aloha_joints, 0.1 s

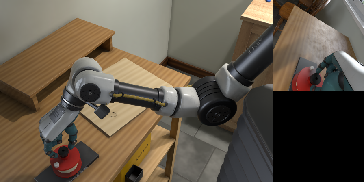R joints 26 0 85 17 -78 -27, 566 -178 909, 0 0 -100, 88 48 0, 18, tips 14 24 125, 17 69 125, 7 44 70, -10 42 62, -21 41 56. Torso joints 435. Camera 433 301 1548, -9 -73 -68, -99 12 1
[0.448, -0.003, 1.490, 0.296, -1.360, -0.473, 0.18, 0.014, 0.024, 0.125, 0.017, 0.069, 0.125, 0.007, 0.044, 0.070, -0.010, 0.042, 0.062, -0.021, 0.041, 0.056, 0.435]

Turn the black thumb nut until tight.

[0.448, -0.003, 1.488, 0.296, -1.360, -0.473, 0.11, -0.001, 0.030, 0.125, 0.031, 0.063, 0.125, 0.007, 0.044, 0.069, -0.010, 0.042, 0.062, -0.021, 0.041, 0.056, 0.435]
